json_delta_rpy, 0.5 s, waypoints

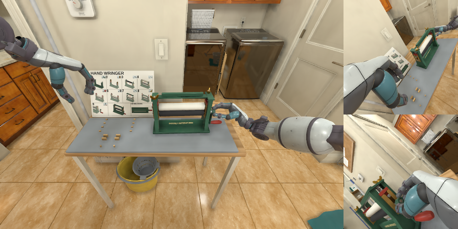R 820 -297 127, 10 99 -6, 97 -8 22, 16, tips 22 38 153, 33 74 154, 9 75 154. L 697 300 336, 0 0 -100, -84 54 -1, 50, tips 21 -23 153, 34 -93 155, 9 -93 155. Base. Head -4 38. Camera 219 -6 592, 79 -6 -62, -8 -100 0

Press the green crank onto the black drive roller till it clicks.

{"right": {"position": {"x": 0.6, "y": -2.5, "z": 0.7}, "rotation": {"roll": 0.0, "pitch": 0.0, "yaw": -0.1}, "grip": 0.16, "thumb": {"thumb_x": -0.3, "thumb_y": -2.5, "thumb_z": -0.6}, "index": {"index_x": 0.2, "index_y": 2.1, "index_z": 0.1}, "middle": {"middle_x": 0.0, "middle_y": 2.4, "middle_z": 0.4}}, "left": {"position": {"x": 0.0, "y": -0.4, "z": 0.2}, "thumb": {"thumb_x": 0.1, "thumb_y": -0.1, "thumb_z": 0.0}, "index": {"index_x": 0.0, "index_y": -0.2, "index_z": 0.0}, "middle": {"middle_x": 0.0, "middle_y": -0.3, "middle_z": 0.1}}, "base": {"forward": 0.0, "left": -0.1, "turn_left": 0.0}}
